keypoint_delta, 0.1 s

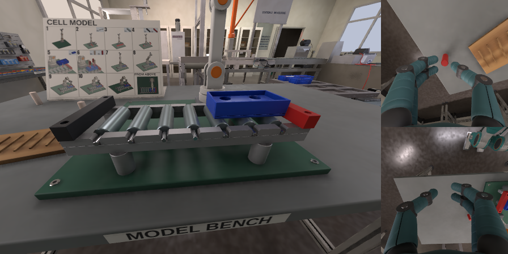R 409 -53 88, 0 100 0, -99 0 -11, 26, tips 0 -22 146, 12 21 147, -12 21 147. L -593 91 158, -5 100 2, 92 6 -40, 24, tips 0 21 145, 12 -20 147, -12 -20 147. Base. Head 3 30. Camera 139, 0 50 87, 100 0 0

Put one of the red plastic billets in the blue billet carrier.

R500500500496500499505500500t500500500i500500500m500500500 L499517500494500503507501497t500496500i500505500m500504500 B500500500 E500499
